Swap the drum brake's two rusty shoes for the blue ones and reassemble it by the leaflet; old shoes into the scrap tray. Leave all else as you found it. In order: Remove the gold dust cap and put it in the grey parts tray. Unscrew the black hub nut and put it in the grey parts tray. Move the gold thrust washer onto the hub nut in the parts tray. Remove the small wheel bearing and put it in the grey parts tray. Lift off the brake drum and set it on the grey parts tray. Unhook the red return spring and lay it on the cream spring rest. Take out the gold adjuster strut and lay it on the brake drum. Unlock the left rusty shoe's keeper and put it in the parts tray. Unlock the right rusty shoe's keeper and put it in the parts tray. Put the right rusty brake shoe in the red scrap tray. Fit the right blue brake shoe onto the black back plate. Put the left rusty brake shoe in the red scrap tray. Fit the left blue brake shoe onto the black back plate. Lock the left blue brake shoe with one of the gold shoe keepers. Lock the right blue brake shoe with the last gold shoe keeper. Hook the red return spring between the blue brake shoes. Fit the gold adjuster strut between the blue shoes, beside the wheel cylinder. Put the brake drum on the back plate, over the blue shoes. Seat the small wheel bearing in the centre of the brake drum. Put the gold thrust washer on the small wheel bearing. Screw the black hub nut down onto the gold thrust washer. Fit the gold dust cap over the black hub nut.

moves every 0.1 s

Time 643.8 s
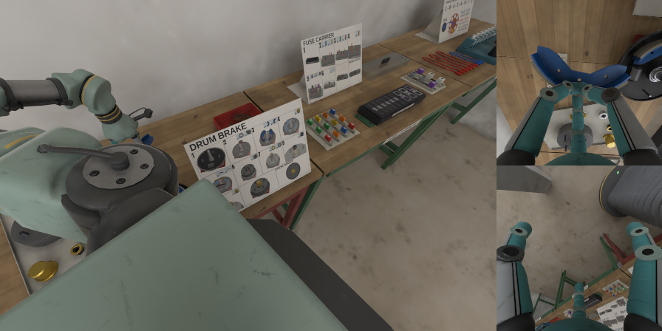C554 R629553214500600500433500575142t500418647i571541647m429541647e599499149 L406628362504600504590498456000t500504646i503499645m489490645e378537302 E548554

L529498517500506499500e508505526 B497501523
L530498516500506500500e509505526 B497501523
L531497517500506500500 B497501524
L532498516500506500500 B498501525
L532498516500506500500 B498501525
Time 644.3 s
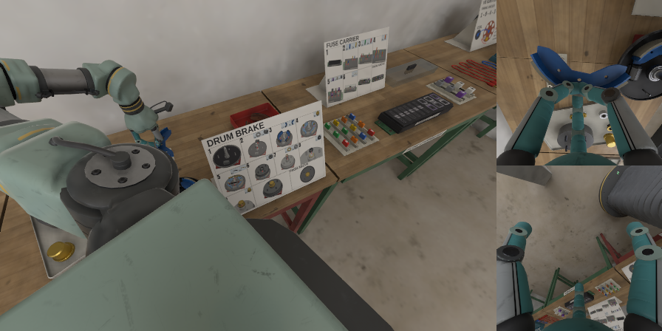C554 R629552214500600500433500575142t500418647i571541647m429541647e599498150 L418627369505600503586497449000t500504646i503499645m489490645e382539313 E548554

L533498515501506500500 B497501525
L534498515501506500500 B497501526
L534498513500506499500 B497501526
L535498513500506499500m533523470e515510526 B497501525
L535498513500506500500 B497501525
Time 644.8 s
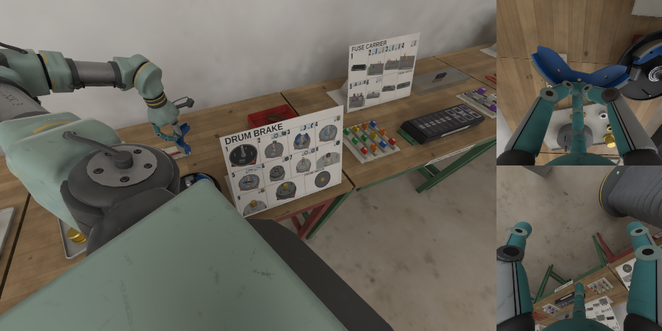C554 R629552214500600500433500575142t500418647i571541647m429541647e599498149 L435627377506600503580497440000t500504646i503499645m489490645e389541326 E548554

L535498513501506500500 B497501526
L536498512500506500500 B497501526
L536498511500506500500 B497501525
L535498509500506500500 B497501525
L535498508501506500500 B497501525
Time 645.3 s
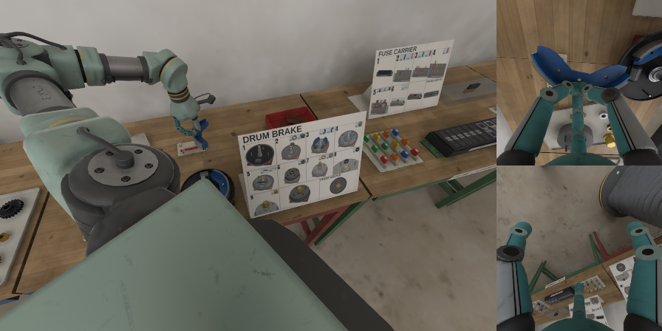C554 R629552214500600500433500575142t500418647i571541647m429541647e599498150 L449627382506600502575497434000t500504646i503499645m489490645e396545336 E548554

L534498508501506500500 B497501525
L535498508500506499500 B497501524
L534498507500506499500 B497501524
L534497506500506499500 B498501523
L533498505500505500500 B498501522
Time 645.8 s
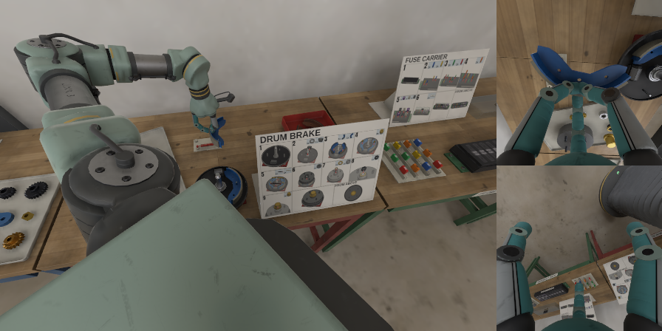C554 R628552214500600500433500575142t500418647i571541647m429541647e598498149 L466627386506600502568497427000t500504646i503499645m489490645e406549346 E548554

L533498505500505500500 B498501522
L531498504501505500500 B497501522
L530497503501505500500 B497501521
L528497502501505500500 B498501520
L528497502500505500500e524504515 B498501519
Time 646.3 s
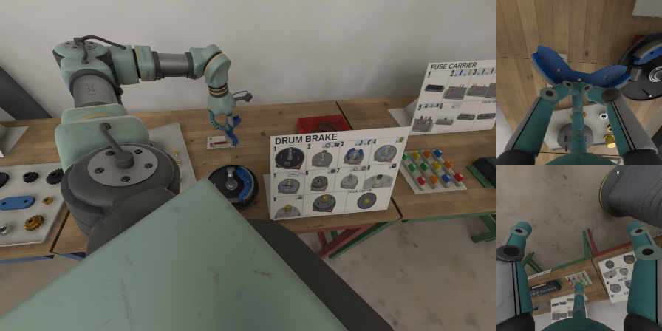C554 R628552213500600500433500575142t500418647i571541647m429541647e598498149 L479627388506600502562498422000t500504646i503499645m489490645e416553353 E548554

L527498502500504500500 B498501518
L526498501500504500500 B498501517
L524499501500504500500 B498500516
L522499500500504500500 B498500515
L521497499500503499500 B498501514
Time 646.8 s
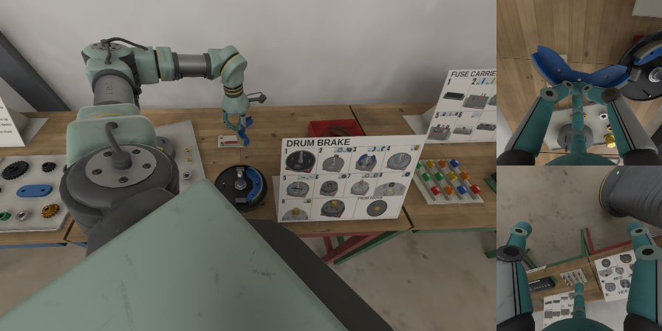C554 R628553213500600500433500575142t500418647i571541647m429541647e598499148 L490628389506600501557497418000t500504646i503499645m489490645e424555357 E548554

L520497499501503499500 B499501514
L518498500501503499500 B499500513
L516498500500503500500 B499500511
L515498499500503500500 B499501509
L513497498 B499501509
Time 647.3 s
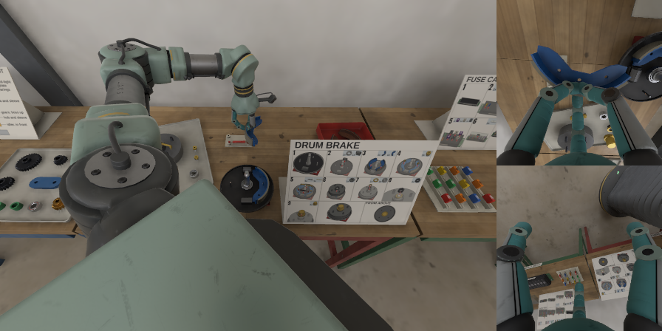C554 R628553213500600500433500575142t500418647i571541647m429541647e598499149 L498628389506600501554497416000t500504646i503499645m489490645e430557360 E548554

L511498499500502500500 B499500508
L509498499 B499500507
L508498499 B499500505
L506498499500501500500 B499500504
L504498499
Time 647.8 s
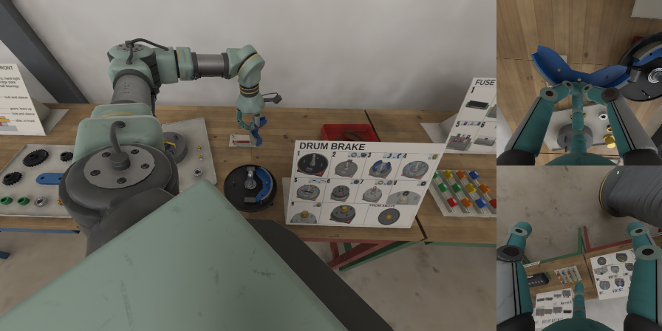C554 R628553213500600500433500575142t500418647i571541647m429541647e599499149 L502628389506600500552497415000t500504646i503499645m489490645e434558361 E548554

L502498499 B500500501
hold
hold
hold
L491498492
L483498485
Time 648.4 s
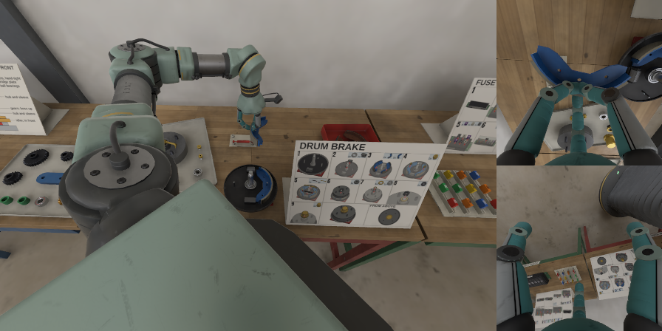C554 R628553213500600500433500575142t500418647i571541647m429541647e599499149 L502628389506600500552497414000t500504646i503499645m489490645e434558361 E548554

L473499477
L469499472
L468501466
L470502461
L475505456500499500500
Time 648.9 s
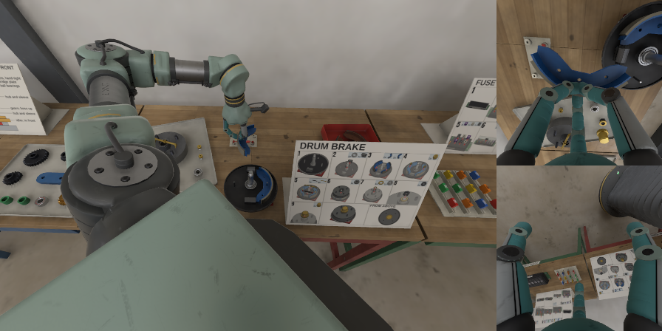C554 R628553213500600500433500575142t500418647i571541647m429541647e599499149 L489629377506600501552497415000t500504646i503499645m489490645e420555355 E548554

L479507453500498500500
L486509451
L491509452500497500500
L495509455499496500500
L497509459499495500500
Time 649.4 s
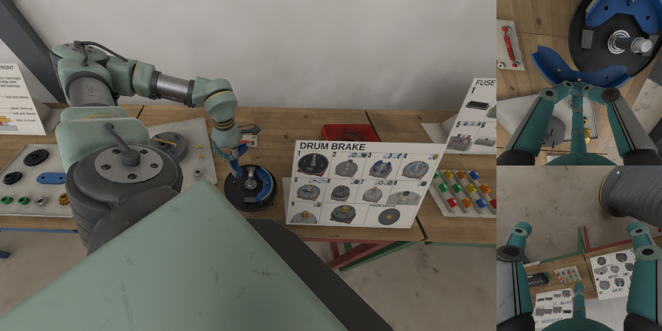C554 R628553214500600500433500575142t500418647i571541647m429541647e599499149 L483633358506600502554498416000t500504646i503499645m489490645e412553350 E548554

L498508465500495500500
L499507469500495500500
L500505474500495500500
L500504479499496500500
L500503484500497499500
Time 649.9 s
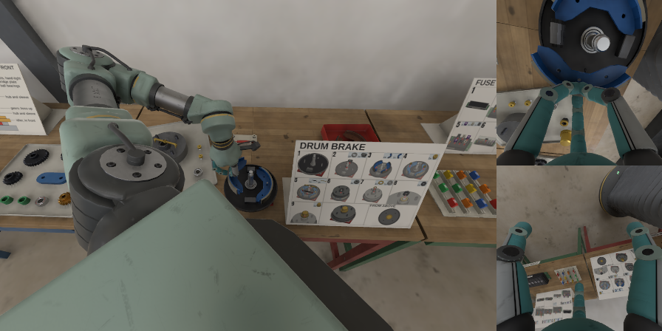C554 R628553214500600500433500575142t500418647i571541647m429541647e599499149 L483637343506600502561498421000t500504646i503499645m489490645e413555351 E548554

L500503489500497500500
hold
L500500497
hold
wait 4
L499500499500500499500
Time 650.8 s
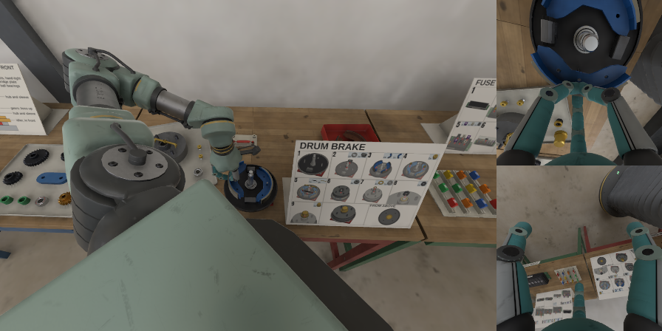C554 R628553214500600500433500575142t500418647i571541647m429541647e599499149 L483638341506600502563498423000t500504646i503499645m489490645e414556351 E548554

L499502499
L498504499499499499500
L498505499
L499505499499499499500
L499504499500499499500
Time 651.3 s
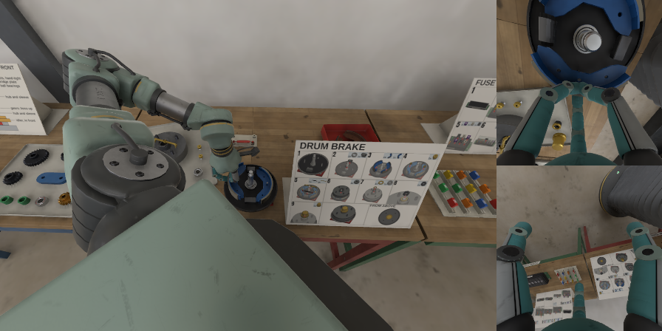C554 R628553214500600500433500575142t500418647i571541647m429541647e599499149 L483641341507600501564496423000t500504646i503499645m489490645e414557351 E548554

hold
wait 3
L500499499
hold
L500500499
L500501499
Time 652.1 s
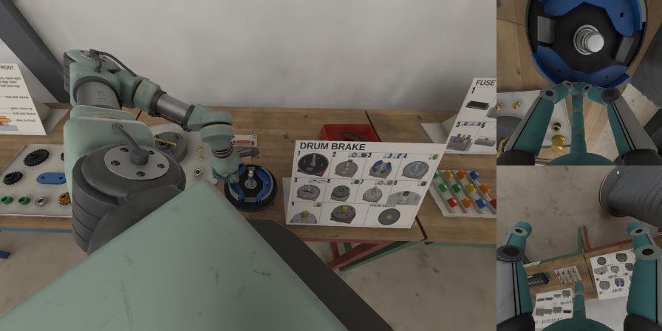C554 R628553214500600500433500575142t500418647i571541647m429541647e599499149 L483642341507600501564496424000t500504646i503499645m489490645e414557351 E548554

hold
L499501499
hold
L499500499
L499500499
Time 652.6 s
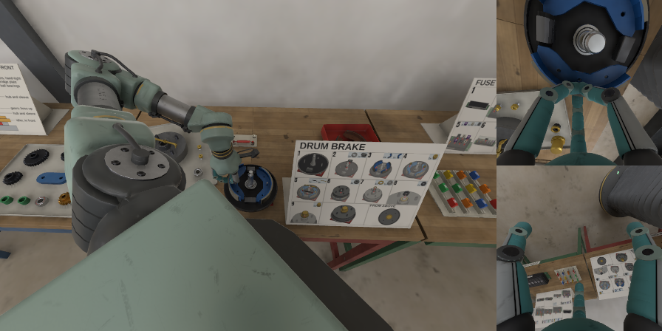C554 R628553214500600500433500575142t500418647i571541647m429541647e599499149 L483643341507600501564496424000t500504646i503499645m489490645e414557351 E548554

L499501499
hold
L500500499
hold
hold
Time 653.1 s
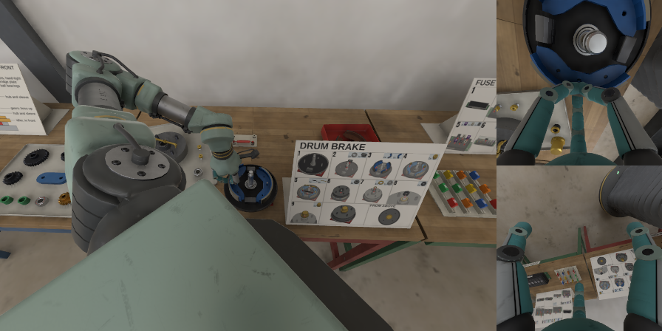C554 R628553214500600500433500575142t500418647i571541647m429541647e599499149 L483643341507600501565496424000t500504646i503499645m489490645e415558352 E548554

L500499499
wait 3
L499500499
L499501500
L499502500
L500502500
L500501500
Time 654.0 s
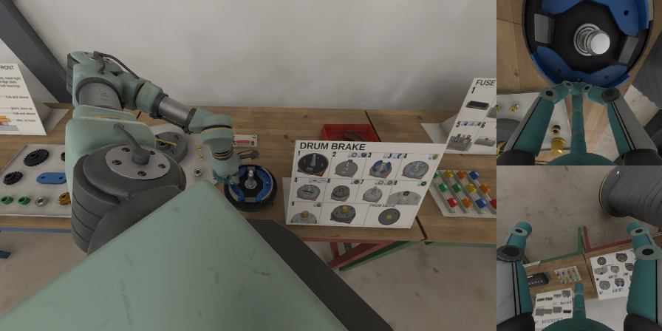C554 R628553214500600500433500575142t500418647i571541647m429541647e599499149 L483645341507600501564496424000t500504646i503499645m489490645e415558352 E548554

hold
hold
hold
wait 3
L500499500
hold
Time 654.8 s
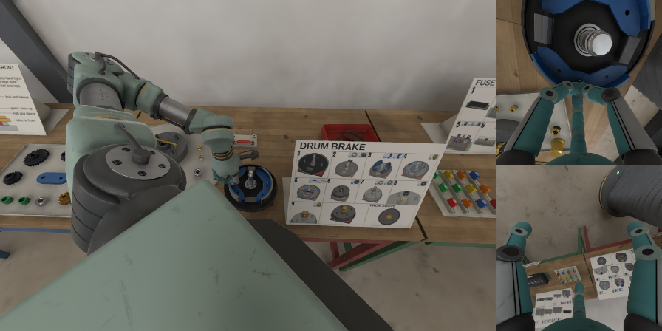C554 R628553214500600500433500575142t500418647i571541647m429541647e599499149 L483645341507600501565496424000t500504646i503499644m489490645e415558352 E548554

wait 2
L499499500
L499500500
L499501500
L499502500
L499502500
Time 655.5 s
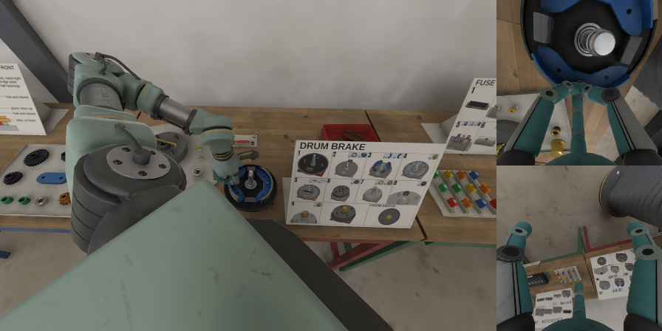C554 R628553214500600500433500575142t500418647i571541647m429541647e599499150 L483646341507600501564496424000t500504646i503499644m489490645e415558352 E548554

L499502500
L500503499
L500503499
L500503499
L500502499
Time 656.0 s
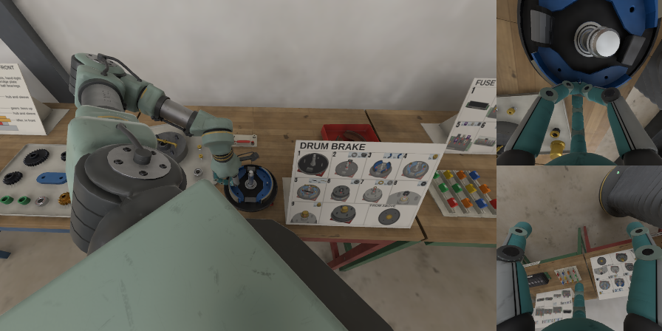C554 R629553214500600500433500575142t500418647i571541647m429541647e599499150 L483647341507600501564496424000t500504646i503499644m489490645e416559352 E548554

L500502499
L500502499
hold
L500500500
hold
hold
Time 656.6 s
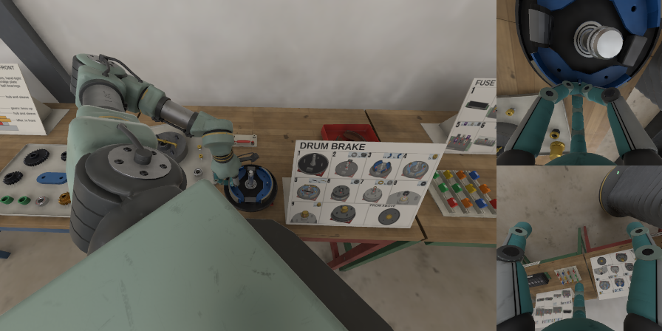C554 R628553214500600500433500575142t500418647i571541647m429541647e599499150 L483648341507600501564496424000t500504646i503499644m489490645e416560352 E548554

L501501500500508500500t500485490i482510486m518513487
L502501501501514500500t500499500i499500500m501500500
L502499501501515500500t500501500i501499500m499499500
L502498501501511500500t500502500i502499500m499499500
L501498501t500503499i503499499m499499499
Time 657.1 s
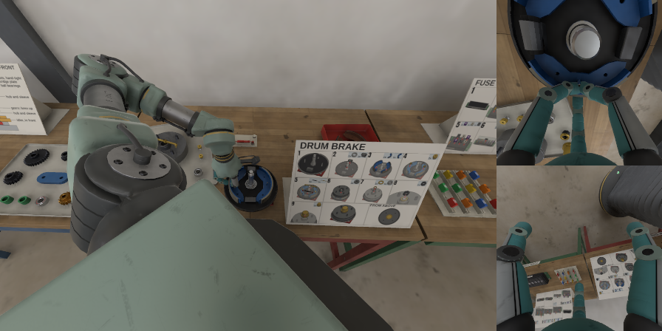C554 R629553214500600500433500575142t500418647i571541647m429541647e599499150 L483648342507600500553497415002t500506646i503498644m486489646e416560353 E548554

Lt500512500i511494501m494497500
Lt500520500i519490502m488495500
Lt500520500i520488503
Lt500509500i511493501m495499500
Lt500500501i502498501m501502501
